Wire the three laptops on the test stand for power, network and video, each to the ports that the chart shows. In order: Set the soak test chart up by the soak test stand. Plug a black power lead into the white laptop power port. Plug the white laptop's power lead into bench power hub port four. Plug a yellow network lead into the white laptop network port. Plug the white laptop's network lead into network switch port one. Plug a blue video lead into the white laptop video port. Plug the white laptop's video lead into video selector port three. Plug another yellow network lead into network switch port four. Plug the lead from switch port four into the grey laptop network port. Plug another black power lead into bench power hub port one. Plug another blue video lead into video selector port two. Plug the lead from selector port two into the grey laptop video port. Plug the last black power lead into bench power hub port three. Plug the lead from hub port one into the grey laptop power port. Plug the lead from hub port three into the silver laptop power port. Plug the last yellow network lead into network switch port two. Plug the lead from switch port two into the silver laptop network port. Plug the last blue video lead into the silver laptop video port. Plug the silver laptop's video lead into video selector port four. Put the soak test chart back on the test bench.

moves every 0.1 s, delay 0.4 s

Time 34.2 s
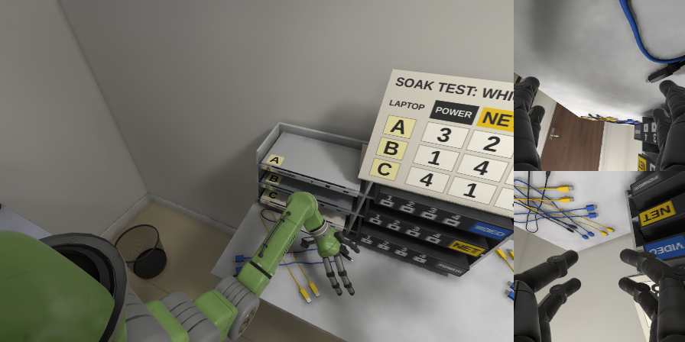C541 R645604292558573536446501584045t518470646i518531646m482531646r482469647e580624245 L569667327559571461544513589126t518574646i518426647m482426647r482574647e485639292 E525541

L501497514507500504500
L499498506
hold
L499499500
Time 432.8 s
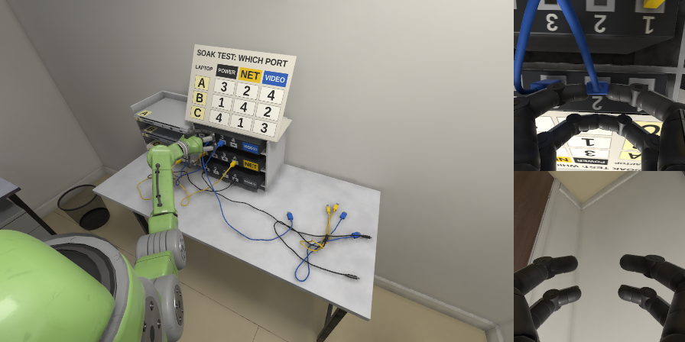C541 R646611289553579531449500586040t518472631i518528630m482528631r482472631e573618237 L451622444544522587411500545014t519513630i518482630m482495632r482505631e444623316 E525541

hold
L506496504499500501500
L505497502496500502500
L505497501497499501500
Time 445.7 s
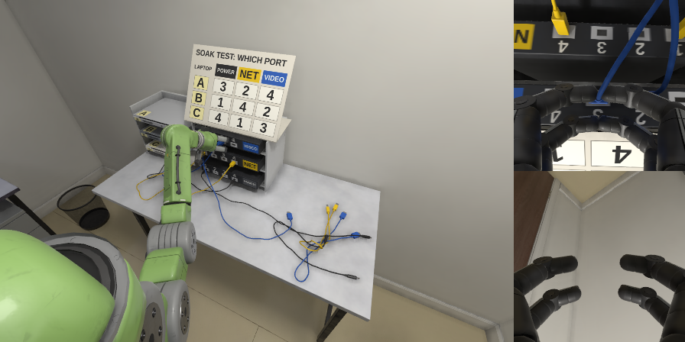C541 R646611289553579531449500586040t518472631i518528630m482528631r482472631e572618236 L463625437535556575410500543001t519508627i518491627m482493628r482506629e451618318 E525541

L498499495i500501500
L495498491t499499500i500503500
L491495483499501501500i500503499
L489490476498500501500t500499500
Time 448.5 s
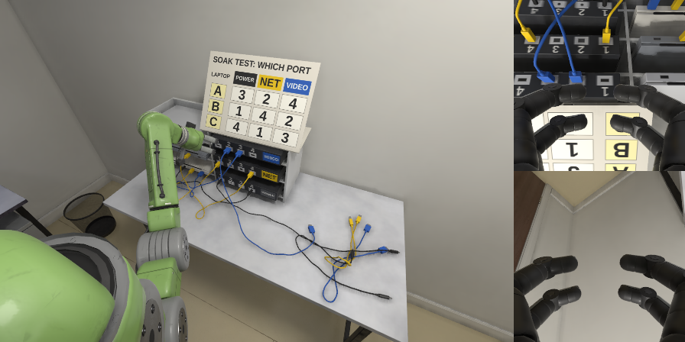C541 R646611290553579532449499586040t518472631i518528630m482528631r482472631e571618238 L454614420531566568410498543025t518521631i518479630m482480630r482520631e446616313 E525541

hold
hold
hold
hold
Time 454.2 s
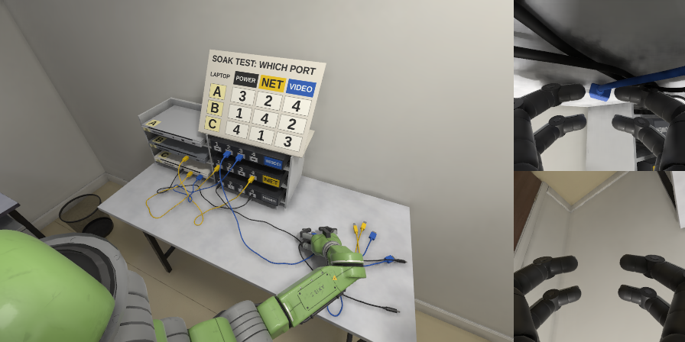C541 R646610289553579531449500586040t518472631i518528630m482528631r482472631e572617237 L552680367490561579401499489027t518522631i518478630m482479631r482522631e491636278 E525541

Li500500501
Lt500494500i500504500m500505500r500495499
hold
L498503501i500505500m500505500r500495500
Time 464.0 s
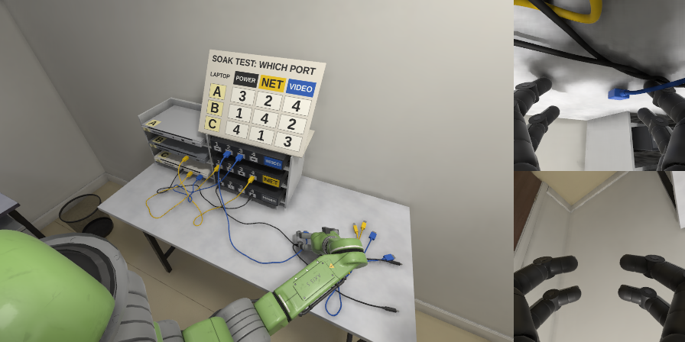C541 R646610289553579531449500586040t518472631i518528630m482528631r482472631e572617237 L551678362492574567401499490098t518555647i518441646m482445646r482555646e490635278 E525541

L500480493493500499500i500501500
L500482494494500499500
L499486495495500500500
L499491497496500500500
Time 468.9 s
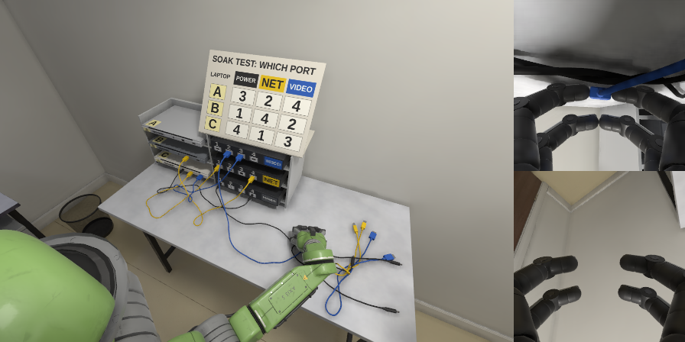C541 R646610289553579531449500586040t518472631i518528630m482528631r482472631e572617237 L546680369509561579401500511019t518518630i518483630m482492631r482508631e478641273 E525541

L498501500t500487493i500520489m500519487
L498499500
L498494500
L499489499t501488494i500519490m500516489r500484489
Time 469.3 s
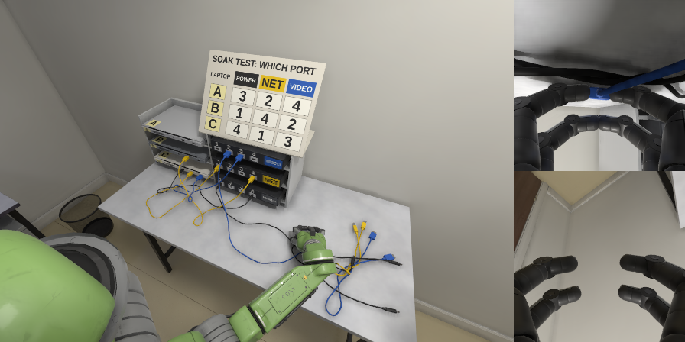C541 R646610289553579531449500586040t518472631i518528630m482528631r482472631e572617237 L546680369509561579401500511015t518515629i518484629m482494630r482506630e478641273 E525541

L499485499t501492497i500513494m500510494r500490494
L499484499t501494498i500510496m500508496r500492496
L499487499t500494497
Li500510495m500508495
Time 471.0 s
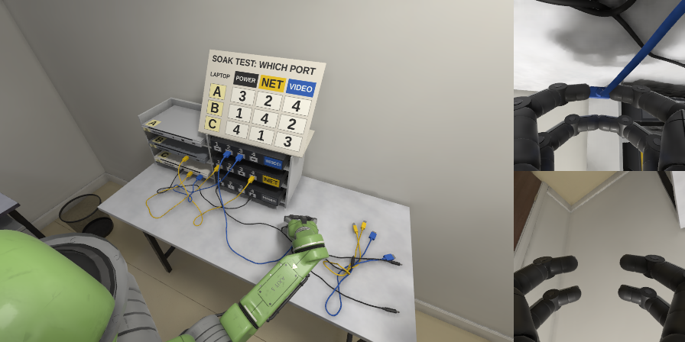C541 R646610289553579531449500586040t518472631i518528630m482528631r482472631e572617237 L535667373506561579400499508015t518515631i518484630m482494630r482505630e473640272 E525541

L455470517500495500500t500494496i500510495m500508495r500492495
L456471516499496501500
L455473516499496501500t500492496i500512494m500510494r500490494
L454473517500497500500t500494497i500510495m500509495r500492495
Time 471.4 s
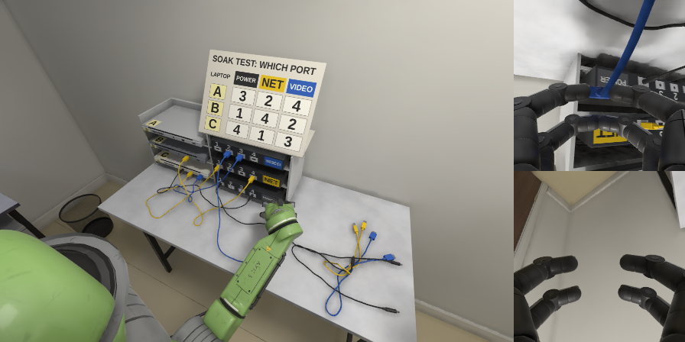C541 R646610289553579531449500586040t518472631i518528630m482528631r482472631e573617237 L518656379503561579400500504015t518515631i518484630m482494630r482505630e468639271 E525541

L453475517
L451479514500502500500
L449483511500506500500
L447487509500509501500
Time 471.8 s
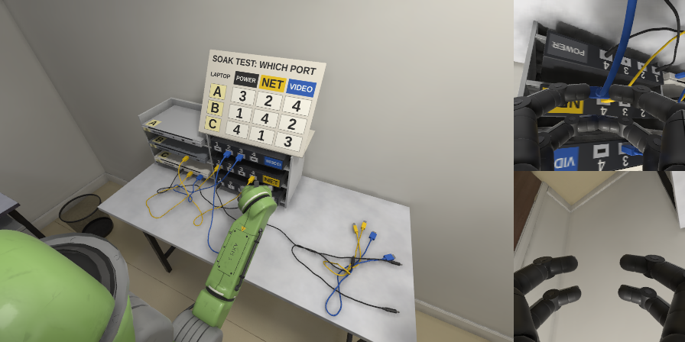C541 R646610289553579531449500586040t518472631i518528630m482528631r482472631e573617237 L498644387498562578400499498015t518515630i518484630m482494630r482505630e466636274 E525541

L445488509501511501500
L445490508500512500500
L446491507500512500500
L447492508500512500500t500492496i500512494m500510494r500490494
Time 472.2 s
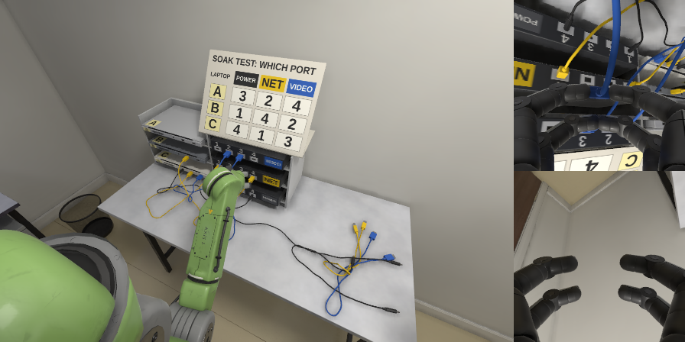C541 R646610289553579531449500586040t518472631i518528630m482528631r482472631e572617237 L475634394500563578400500501015t518515630i518484630m482494630r482505630e463634278 E525541

L448493509500512500500t500494496i500510495m500509494r500492495
L451501512500511500500
L454511514500510501500m500508495
L461521518499508501500t500492496i501512494m500510494r500490494
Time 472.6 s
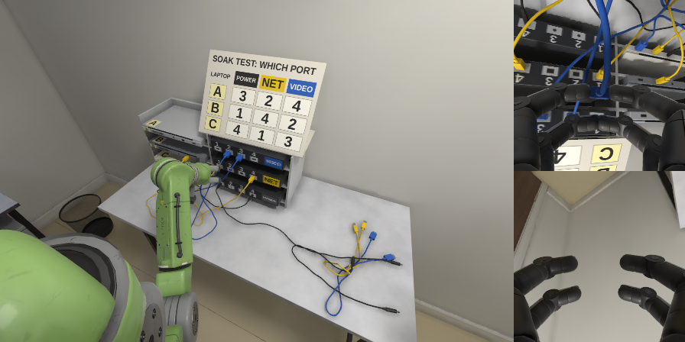C541 R646610289553579531449500586040t518472631i518528630m482528631r482472631e573617237 L453630398514563577402500518015t518515630i518484630m482494630r482505630e455631284 E525541

L469528521499506501500t500491495i501514492m500512492r500488492
L484531527500504500500t500490494i501516491m500514490r500486491
L498531532501502500500t500489493i501518490m500516489r500485489
L510529536502500500500t500487493i501520489m500518488r500483488
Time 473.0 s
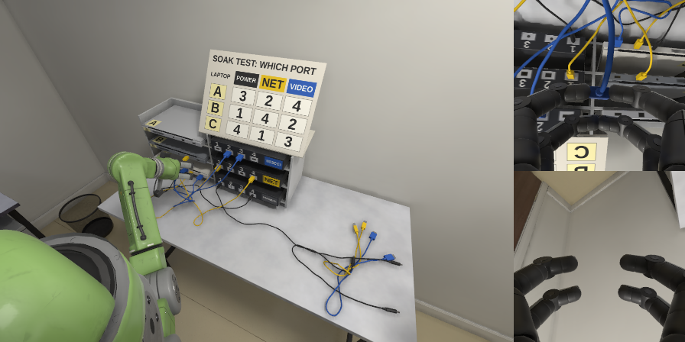C541 R646610289553579531449500586040t518472631i518528630m482528631r482472631e573617237 L435630402525563574406500533015t518515630i518484630m482494630r482505630e444626294 E525541

L516525536502499500500t500487492i501520488m500518487r500482487
L516519528502499500500
L512512518
L508506508
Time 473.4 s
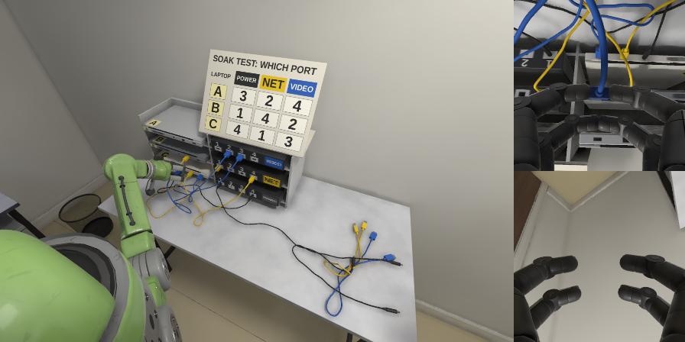C541 R646610289553579531449500586040t518472631i518528630m482528631r482472631e573617237 L424643415533563570409500542014t518515630i518484630m482494630r482505629e437624303 E525541

Lt500486492i500521487m500519487r500481487
Lt500489494i500517491m500515491r500486491
Lt500493497i500511495m500509495r500491495
hold
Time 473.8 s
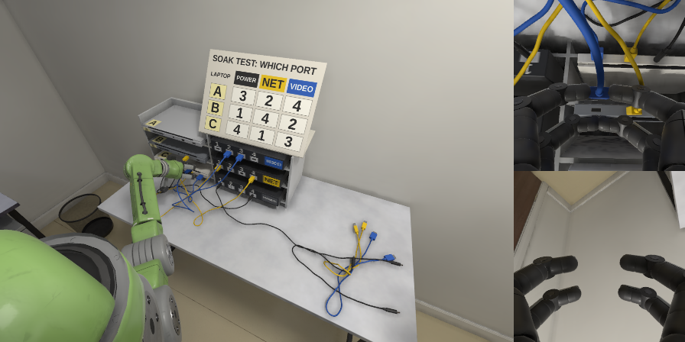C541 R646610289553579531449500586040t518472631i518528630m482528631r482472631e573617236 L429651426533561572409500542014t519515630i518484630m482495630r482505629e438622310 E525541

Lr500491495
L501499499
L502499498
hold
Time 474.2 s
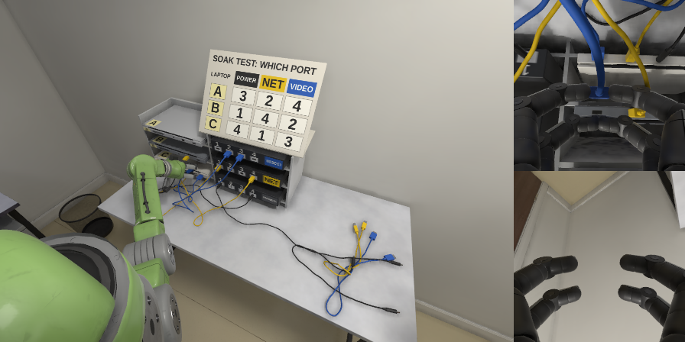C541 R646610289553579531449500586040t518472631i518528630m482528631r482472631e573617237 L430652428532561572409499541014t519515630i518484630m482495630r482505630e438622311 E525541

hold
L501498499
hold
L501499500501501499500
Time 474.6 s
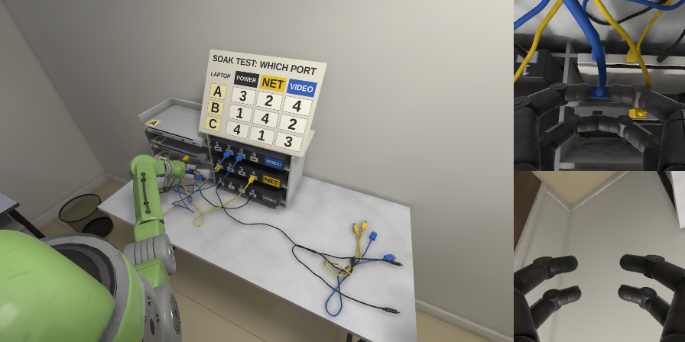C541 R646610289553579531449501586040t518472631i518528630m482528631r482472631e573617237 L430652428532561572409499541014t519515631i518484630m482494630r482505630e439622310 E525541

L501498502503501498500
L502497504505500497500
L504497507506500496500
L505496509506500496500
L504494508504500498500
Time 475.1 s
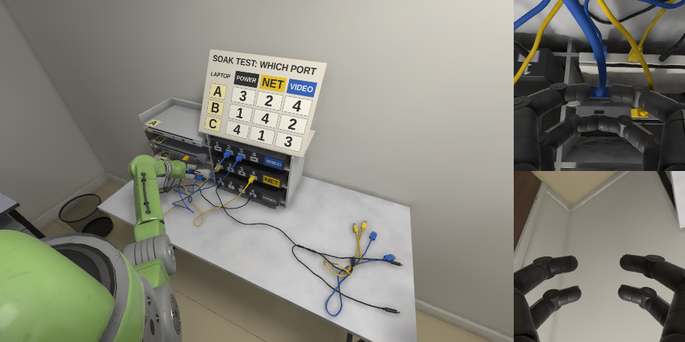C541 R646610289553579531449500586040t518472631i518528630m482528631r482472631e573617237 L431652428533561572409500542014t519515631i518484630m482494630r482505630e438622311 E525541

L503496506502499499500
L502496504
L502497501
L501498500
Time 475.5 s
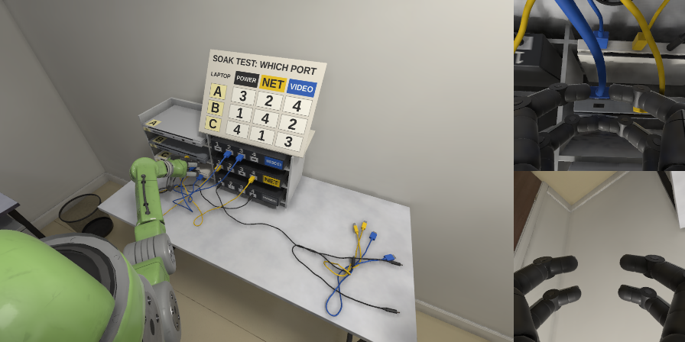C541 R646610289553579531449500586040t518472631i518528630m482528631r482472631e573617237 L432651432536553577409501542014t519515631i518484630m482494630r482505630e438623311 E525541

hold
hold
hold
hold
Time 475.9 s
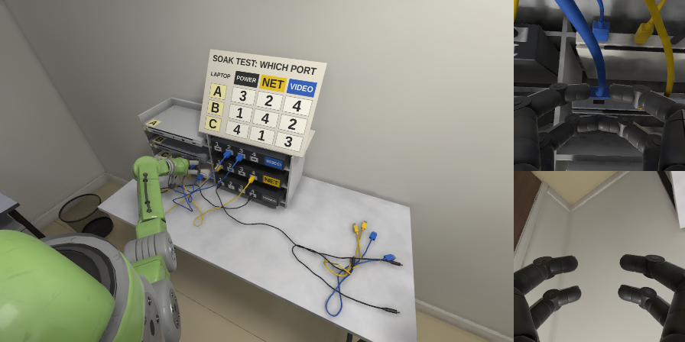C541 R646610289553579531449500586040t518472631i518528630m482528631r482472631e573617237 L433650434536552578409501541014t519515631i518484630m482494630r482505630e438622312 E525541

L500499498
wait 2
L501495500501501500500
L502492501
L502492501501500500500
L502495501
L502497502
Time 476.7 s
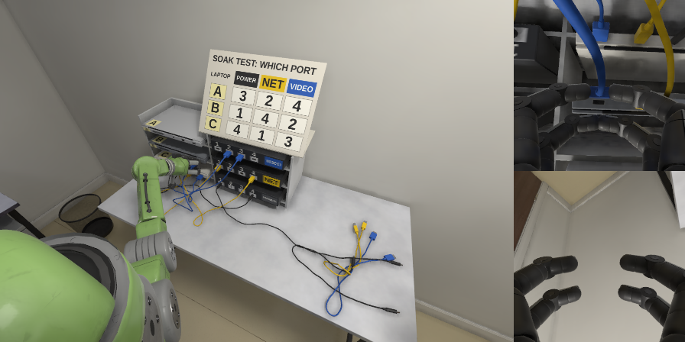C541 R646610289553579531449500586040t518472631i518528630m482528631r482472631e573617237 L433650434536552578409501541014t519515631i518484630m482494630r482505630e438622312 E525541

L502498503
L502498502
L501499501
L501499501
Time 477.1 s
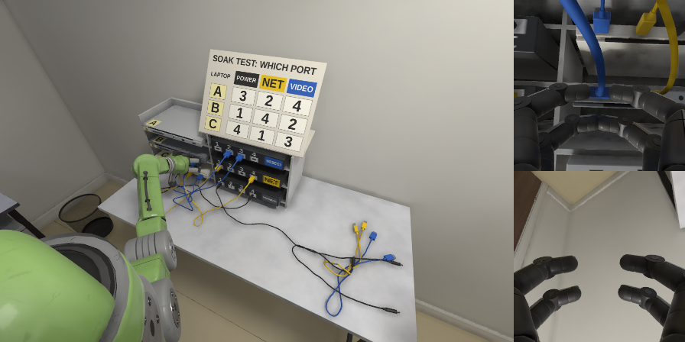C541 R646610289553579531449500586040t518472631i518528630m482528631r482472631e573617237 L434648435536551578409501542014t519515631i518484630m482494630r482505630e438621313 E525541

L501499500
Lt500491495i500513493m500512493r500489493
Lt500490494i500515492m500514491r500487492
Lt500491495i500514493m500512492r500488493
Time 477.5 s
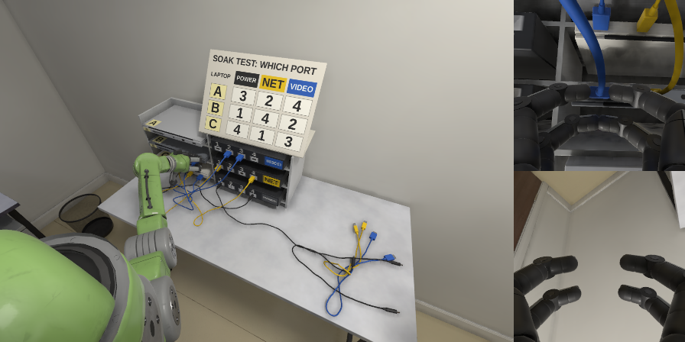C541 R646610289553579531449500586040t518472631i518528630m482528631r482472631e573617237 L434647436536551578409501542014t519515631i518484630m482494630r482505630e438621314 E525541

L501498501t500487493i500519490m500517489r500484489
L502497502t500485492i500522487m500520486r500481487
L503498503t500484490i500524485m500522483r500478484
L503498505t499482489i500527482m500524481r500476481
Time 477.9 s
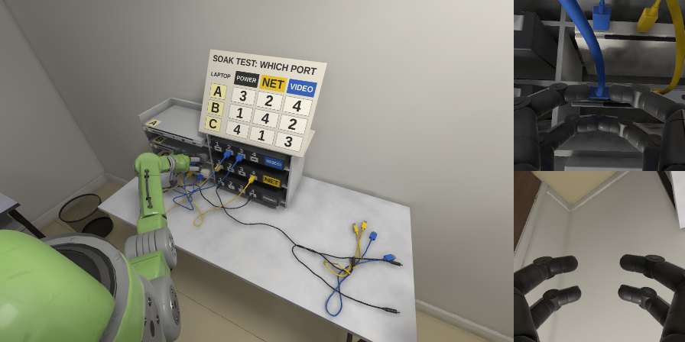C541 R646610289553579531449500586040t518472631i518528630m482528631r482472631e573617237 L434647436536551578409501542014t519515630i518484630m482494630r482505630e438621314 E525541

L503497505t499481488i500529480m500526479r500474479
L504496506
L504497507
L504498507
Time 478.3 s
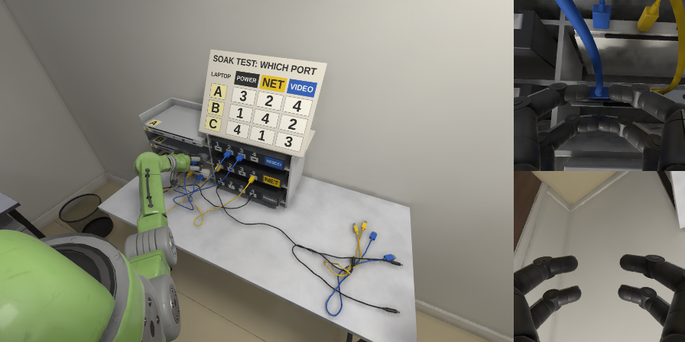C541 R646610289553579531449500586040t518472631i518528630m482528631r482472631e573617237 L435647437536551578409501542014t519514630i518484630m482495630r482505630e439620315 E525541

L504498506
L505498505
hold
L506497506
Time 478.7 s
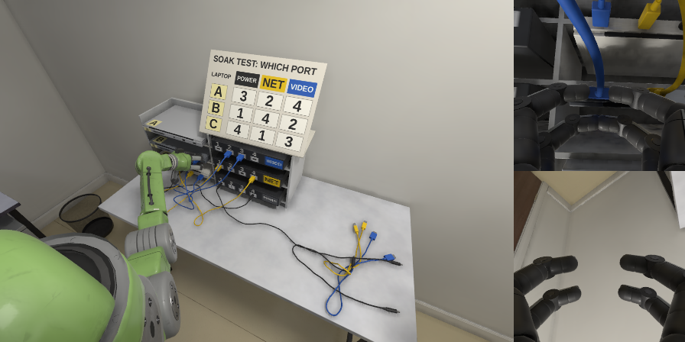C541 R646610289553579531449500586040t518472631i518528630m482528631r482472631e573617237 L435647439536551578409501542014t517514630i518484630m482495630r482505630e439619317 E525541

L505496506
hold
L504497503
L503497501
hold
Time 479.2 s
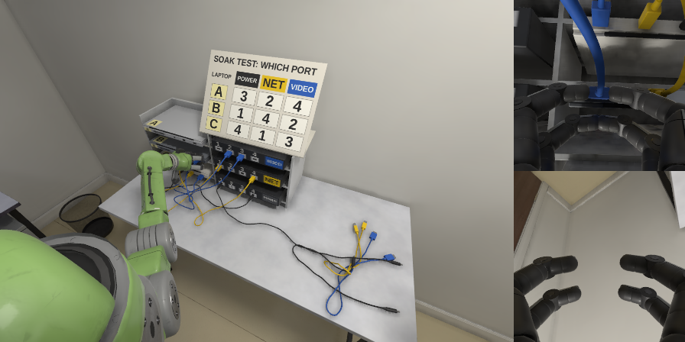C541 R646610289553578531449500586040t518472631i518528630m482528631r482472631e573617238 L436648439536551578409501542014t517514630i518484630m482495630r482505630e439619318 E525541

hold
hold
L503498500t501485491i500523487m500521485r500480485
L502498499t500495498i500509497m500508496r500492496
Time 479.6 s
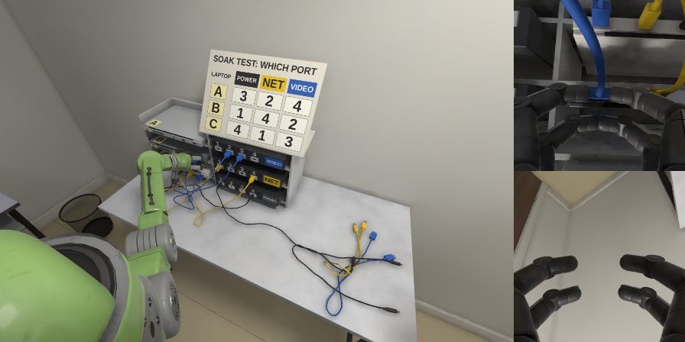C541 R646610289553579531449501586040t518472631i518528630m482528631r482472631e573617237 L436648438536551578409501542014t517515630i518484630m482495630r482505630e439619317 E525541

Lt500501500i500501500m500501500r500499500
Lt500501500i500499500m500499500r500501500
Lt500502500i500498500m500499499r500501499
Li500497500m500498499r500502499
Lt500503499i500496499m500497499r500503499
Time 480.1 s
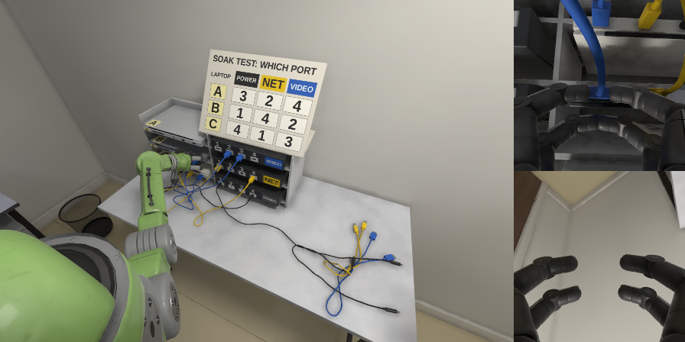C541 R646610289553579531449501586040t518472631i518528630m482528631r482472631e573617237 L435647438536551578409501542014t518515631i518484630m482494631r482505630e439620316 E525541

Lt500504500i500498500
L499498495i500501500
L496497490i500503500
L492495483499500501500
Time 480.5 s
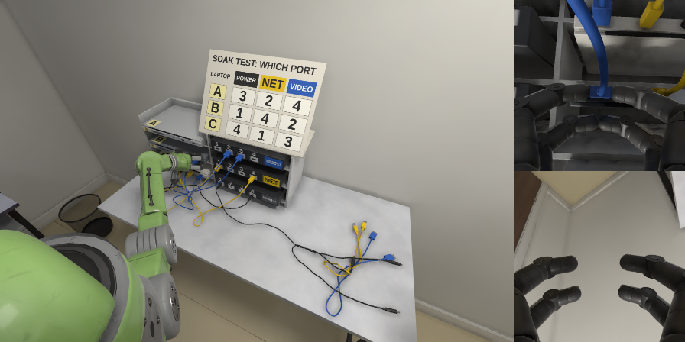C541 R646610289553579531449500586040t518472631i518528630m482528631r482472631e573617237 L435647438536551578409501542020t518518630i518482631m482492630r482507630e439620316 E525541

L489491477497500502500t500498500m500494500r500507500
L486484470493501504500t500496500r500507501
L485479467489501505500t501496500
L488480471489500505500
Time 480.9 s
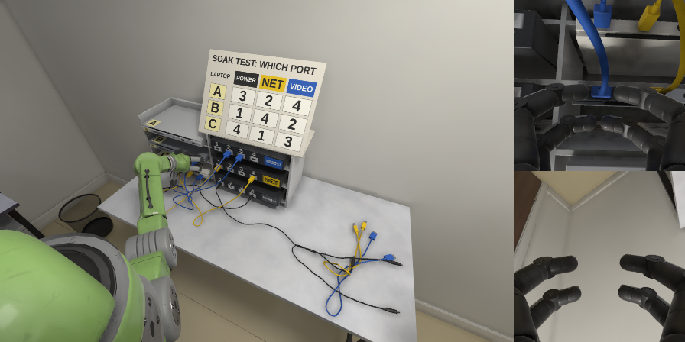C541 R646610289553579531449501586040t518472631i518528630m482528631r482472631e573617236 L434647435536551578409501542023t518521630i518482630m482490630r482509630e439621314 E525541

L492485479492500504500
L496492488495501503500
hold
hold
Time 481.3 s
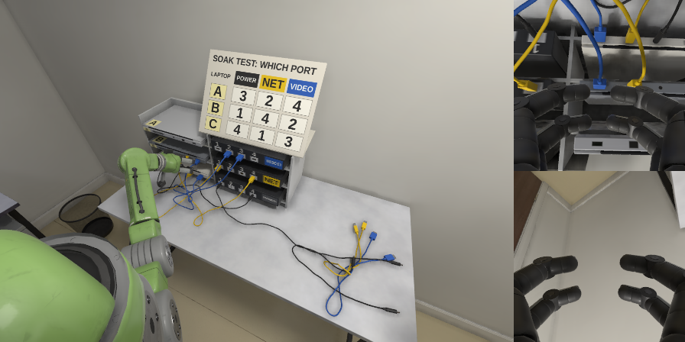C541 R646610289553579531449500586040t518472631i518528630m482528631r482472631e573617237 L429641423533561572409500542018t518517630i518483630m482484630r482516630e438621309 E525541

hold
R500501500t500506500i500497500m500497500r500503500 L500493493t500502500i500497500m500497500r500503500
R499503502500499500500t500508500i500495500m500495500r500505500 L502487486t500503500m500496500r500504500
R496509508499497501500t500506500i500495500m500495500r500505500 L512483478498502501500
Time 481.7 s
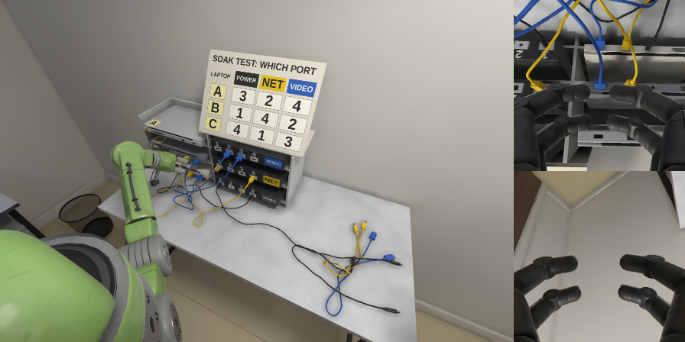C541 R646610289553579531449500586040t518472631i518528630m482528631r482472631e573617237 L427638419531566568409499542017t519517630i518483630m482484630r482516631e437619308 E525541

R493515515499496502500t500502500i500495500m500495500r500505500 L525481473497504501500
R490523525499494503500i500496500r500504500 L541482471496506502500
R487528531498493504500t500498500i500499500m500499500r500501500 L553484470495508502500
R486530533498493504500t500502498i500494497m500493497r500506497 L559485469494509503500
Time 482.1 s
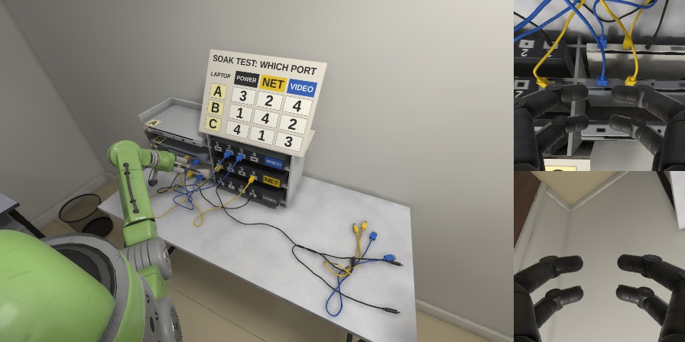C541 R646611290553579532448501585030t518478631i518525630m482524631r482475630e573617237 L428635415531567568409499542022t519519630i518481630m482481630r482519631e438620306 E525541

R486530533498492504500t500501500i500499500m500499500r500501500 L559486469494509503500
R487529532498492503500t500503499i500495499m500495498r500505499 L558486470494509503500
R487527532498492503500t500500501i500502502m500502501r500498502 L557486471494509503500
R486528533498492503500i500502501r500498501 L557487472494509503500
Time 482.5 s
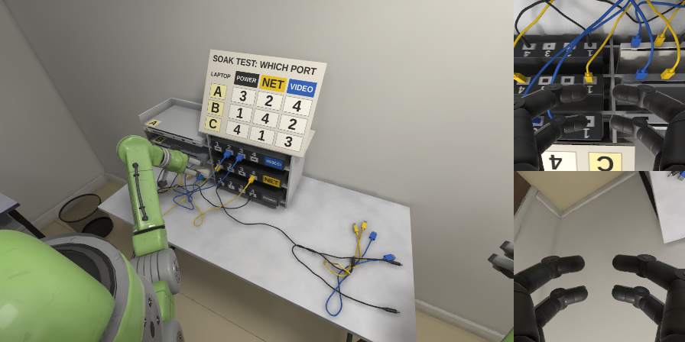C541 R640621302546582533441501581026t518478631i518521630m482521631r482479630e571620239 L446628403534571561413499550023t519520630i518480630m482480630r482520631e444621301 E525541

R486529533497492503500 L557487472494509503500
R486530533497492503500 L557488471495508503500
R485529533498492503500 L557488470495508504500
R485528532498492503500 L557487469495509504500
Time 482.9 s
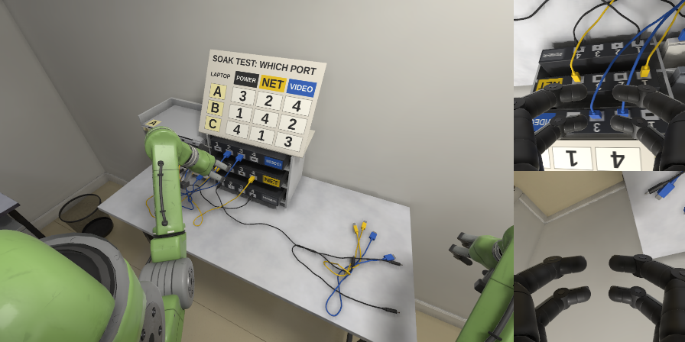C541 R634634316538586535432500573022t518481630i518518630m482518630r482482630e571622244 L470623391537578551420498560023t519520630i518480630m482480630r482520631e454619295 E525541

R485527531498491503500 L556487469495509503500
R483524526498489502500 L552494472495510503500
R480520518500485501500 L546503476496511502500
R474513506502479499500 L536516481499514501500
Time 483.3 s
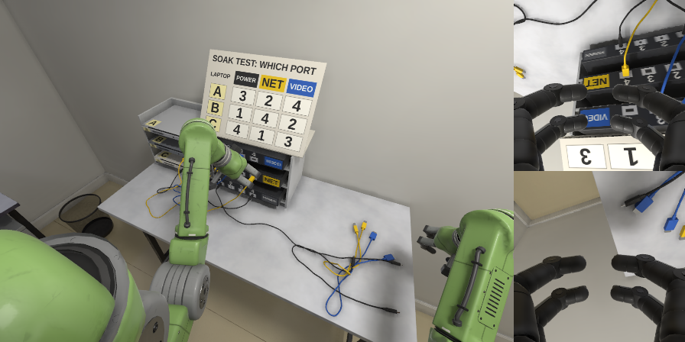C541 R629646329531589534425501566024t518480631i518520630m482519630r482480631e571623250 L491619380537582543426498567023t519520630i518480630m482480630r482520631e462616292 E525541

R469507495504474498500 L527527485500516499500
R466503489506471499500 L519534487500517498500
R465502486506469499500 L516537488501518497500
R465503485506469500500 L517539490501518497500
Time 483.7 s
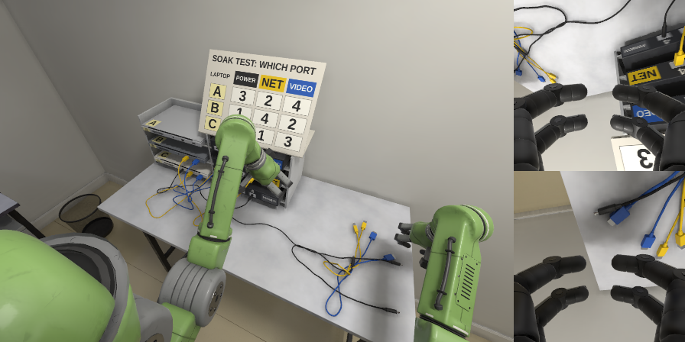C541 R620657341521591537413500549024t518480631i518520630m482519630r482480631e570624255 L515617367539587532438499578023t519520630i518480630m482480630r482520631e469611290 E525541

R464503485506469500500 L519539491501517498500
R465502485506468501500 L520539491501517498500
R465501485506468502500 L518539490501517497500
R466501484506468503500 L518539490500517497500
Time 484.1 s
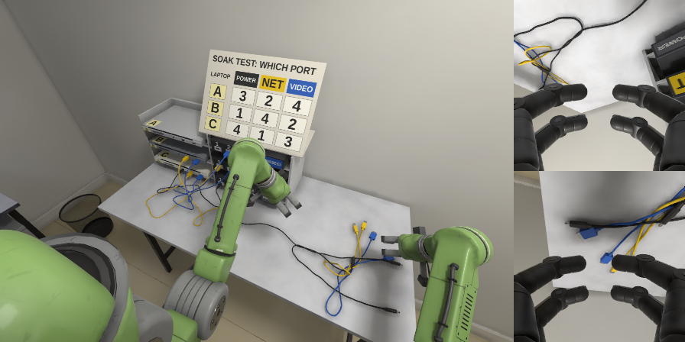C541 R605659337505587549400501508024t518480631i518520630m482519630r482480631e566630246 L525632362547585522460499591023t519520630i518480630m482480630r482520631e470619287 E525541

R467502483505469503500 L518538490500517498500
R468503483505470504500 L516537491501516498500
R469503484504472504500 L513534491501515498500
R476502487503478503500 L509525493500511498500
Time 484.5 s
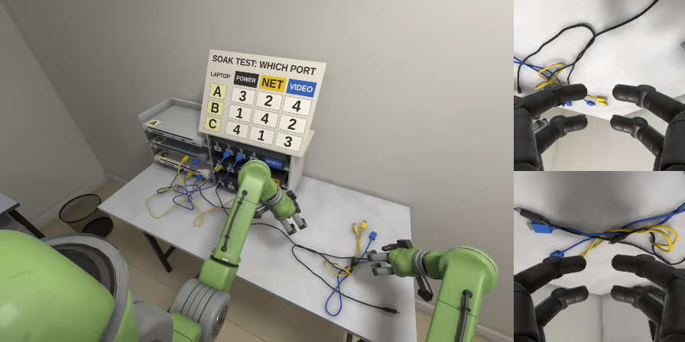C541 R591660332483583554405501469024t518480631i518520630m482519630r482480631e562634238 L532647358553584511481499598023t519520630i518480630m482480630r482520631e470627286 E525541

R484501492501485502500 L506516495500507498500
R492500496500493502500 L503507497500504499500
R497499498 Le501509502
hold
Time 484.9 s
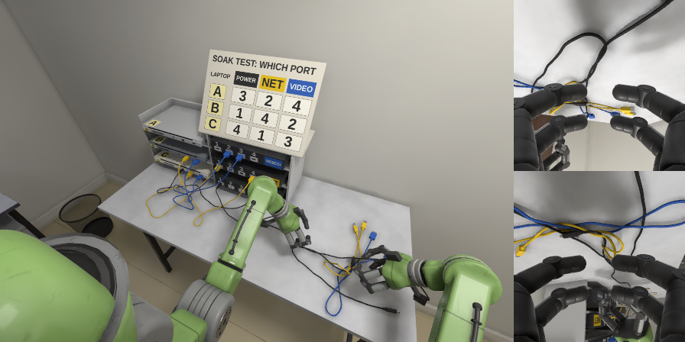C541 R577661325458578547427501432024t518480631i518520630m482519630r482480631e561634235 L540663354557582498505499600023t519520630i518480630m482480630r482520631e472631287 E525541

L499499499
hold
hold
L499500499
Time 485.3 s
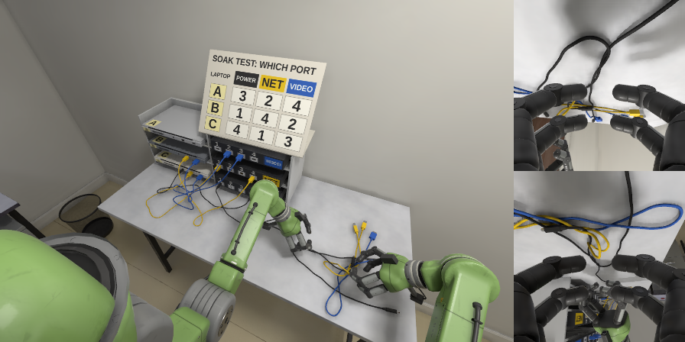C541 R572662323450576541437501423024t518480631i518520630m482519630r482480631e561634235 L542668352558581493513499599023t519520630i518480630m482480630r482520631e473633288 E525541

R499499500 L498500500
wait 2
R499499499
hold
R498501500 L502501499500500498500
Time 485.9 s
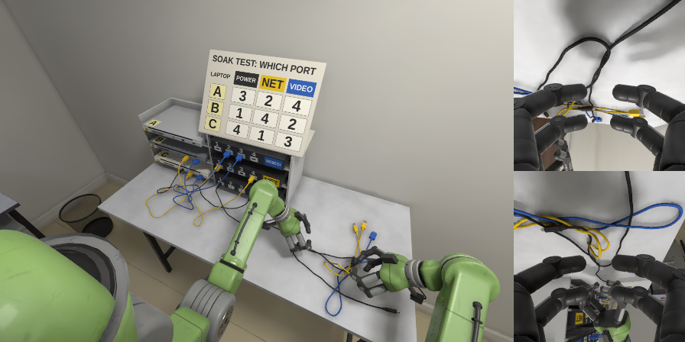C541 R572662323450576541437500423024t518480631i518520630m482519630r482480631e561634236 L541668352557582493512499599023t519520630i518480630m482480630r482520631e473633288 E525541

R495504503 L504504499500500495500
R490507506 L508509498499500490500
R486510508 L511513497498500485500
R485512508 L512516497498499483500
R487512509 L510515499499499485500
R489511508 L507514499499499489500
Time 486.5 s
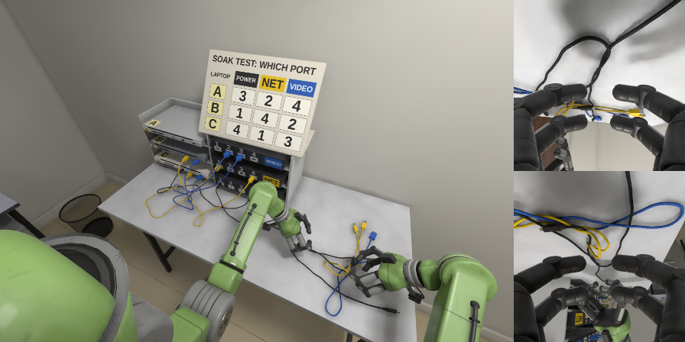C541 R572662324450576541437500423024t518480631i518520630m482519630r482480631e561634236 L542668352559580493512499599023t519520630i518480630m482480630r482520631e472634288 E525541

R491509506 L503514499
R493507503 L501512499
R496505502 L501508499
R497503501 L501505499
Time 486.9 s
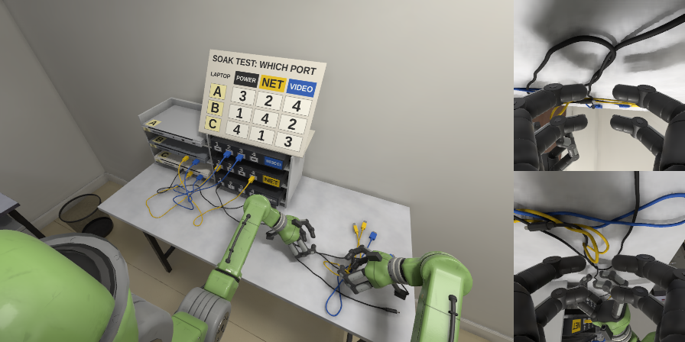C541 R566667328450576541437500423024t518480631i518520630m482519630r482480631e560636236 L548674352576565491512499599023t519520630i518480630m482480630r482520631e470638286 E525541

hold
Li500500501
hold
Lt500501501
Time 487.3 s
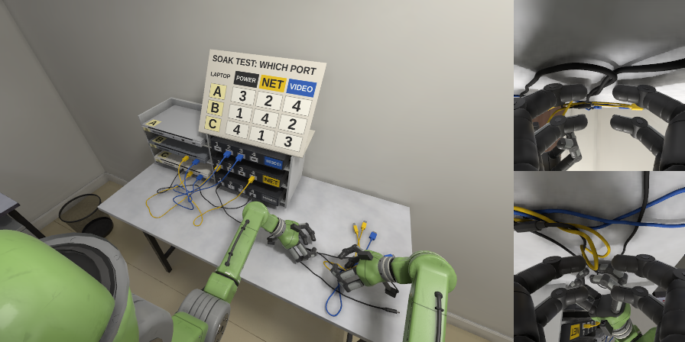C541 R563671330450576541437500423024t518480631i518520630m482519630r482480631e559637237 L549679352579561491511500599023t519520630i518480630m482480630r482520631e470639285 E525541

Rt500506500i500495500m500495500r500505500 Lt500495501i500504501m500505501r500495500
L499501499
Ri500495500m500495500r500505500 Li500505500m500505500r500495500
Rt500503500i500495500m500495500r500505500 Lt500497500i500505500m500506500r500495500
Ri500495500m500495500r500505500 Li500505500m500505500r500495500
Rt500503500i500495500m500495500r500505500 Lt500497500i500505500m500505500r500495500
